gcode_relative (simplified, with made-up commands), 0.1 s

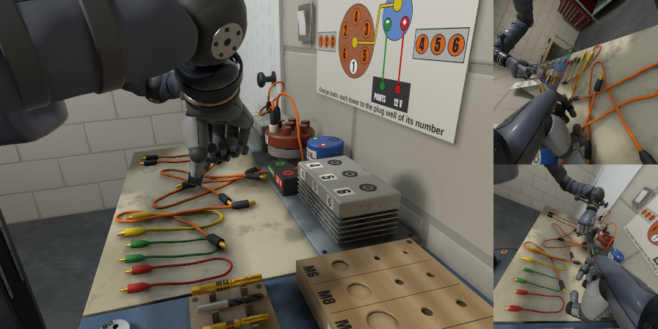R 391 -309 144, -16 6 -98, 34 94 0, 11, tips 17 28 106, 17 66 108, 6 43 74, -10 40 66, -21 39 59. L 465 -11 60, 25 -21 -94, 47 88 -6, 5, tips 18 -32 106, 18 -62 107, 6 -43 74, -10 -40 66, -22 -39 59. Base. Camera 372 -721 321, 18 91 -37, 98 -21 -6

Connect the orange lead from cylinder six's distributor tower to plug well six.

T1 G91 G1 X0.0 Y0.0 Z0.0 A0.0 B0.0 C0.0 S11.6
T2 G91 G1 X-0.6 Y-1.3 Z-13.9 A-1.6 B2.0 C-2.2 S5.4
